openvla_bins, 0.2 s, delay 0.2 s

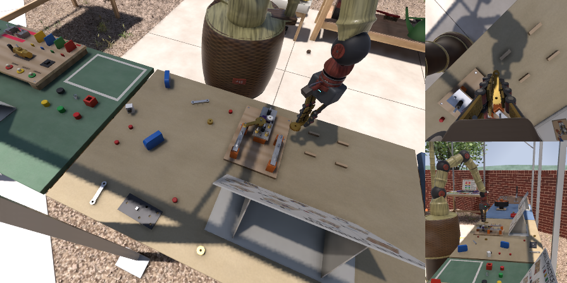R 331 -77 748, -3 56 83, 48 74 -48, 12. Base. Camera 1501, 4 -55 -83

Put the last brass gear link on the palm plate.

99 133 116 125 167 190 1 128 128 128
